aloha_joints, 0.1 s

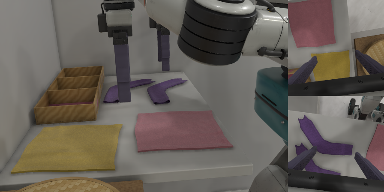R joints -15 113 23 119 -67 85 -144, 356 -363 124, 0 0 -100, 0 100 0, 128. L joints 97 11 -72 76 92 -111 67, 485 33 170, 0 0 -100, 0 100 0, 128. Torso joints 255. Base. Camera 464 677 373, -3 -94 -34, -100 5 -5
[1.689, 0.191, -1.250, 1.325, 1.606, -1.933, 1.161, 1.00, -0.263, 1.975, 0.408, 2.074, -1.170, 1.485, -2.519, 1.00, 0.255, 0.000, 0.000, 0.000]

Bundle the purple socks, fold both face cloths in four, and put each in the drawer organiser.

[1.689, 0.194, -1.249, 1.332, 1.606, -1.931, 1.163, 1.00, -0.264, 1.979, 0.410, 2.075, -1.169, 1.485, -2.517, 1.00, 0.255, -0.004, 0.001, -0.124]
